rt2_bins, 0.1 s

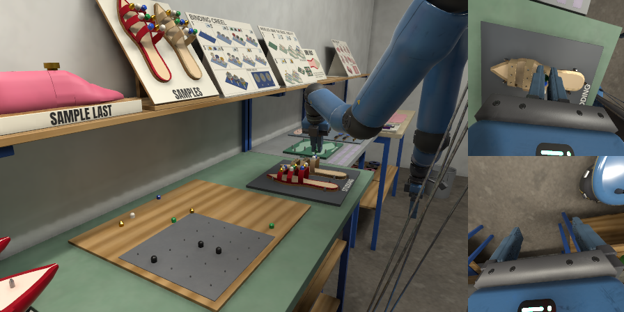R 101 -539 646, 0 0 -100, 0 100 0, 94. L 446 -280 925, 2 -34 -94, -100 -4 -1, 12. Base. Camera 82 894 1243, 51 -81 -28, -85 -53 0

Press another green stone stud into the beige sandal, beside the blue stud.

0 128 128 128 128 128 128 0 128 128 128 128 128 128 255 128 128 128
